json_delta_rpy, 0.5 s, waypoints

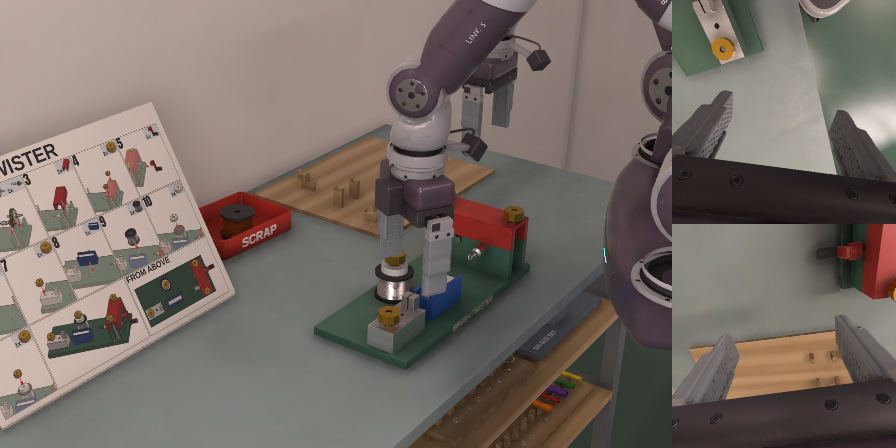R 345 -378 173, 0 0 -100, 34 94 0, 94. L 374 138 181, 0 -1 -100, -64 77 -1, 94. Base. Camera 194 1313 790, 21 -88 -43, -97 -23 2

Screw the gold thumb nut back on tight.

{"right": {"position": {"x": 0.2, "y": -0.4, "z": -0.2}}, "left": {"position": {"x": -1.3, "y": 3.8, "z": -0.3}, "rotation": {"roll": 0.6, "pitch": 0.4, "yaw": -0.6}}}
